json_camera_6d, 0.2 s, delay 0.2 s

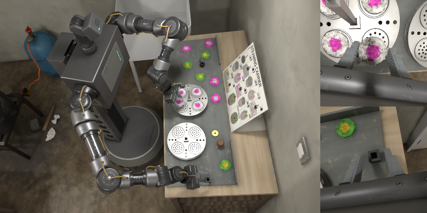R 231 370 1418, 79 23 56, 9 87 -48, 43. L 108 -29 1600, 47 48 74, -23 88 -42, 57. Camera 1506, -14 -47 -87
{"right": {"position": [0.231, 0.370, 1.418], "rotation": [0.601, -0.429, -0.674, 0.086, 0.874, -0.479], "gripper": 0.043}, "left": {"position": [0.108, -0.029, 1.600], "rotation": [0.850, -0.030, -0.527, -0.232, 0.875, -0.425], "gripper": 0.057}}

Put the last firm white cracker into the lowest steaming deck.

{"right": {"position": [0.232, 0.368, 1.419], "rotation": [0.603, -0.430, -0.673, 0.086, 0.873, -0.481], "gripper": 0.043}, "left": {"position": [0.124, -0.017, 1.599], "rotation": [0.849, -0.030, -0.527, -0.236, 0.871, -0.431], "gripper": 0.051}}
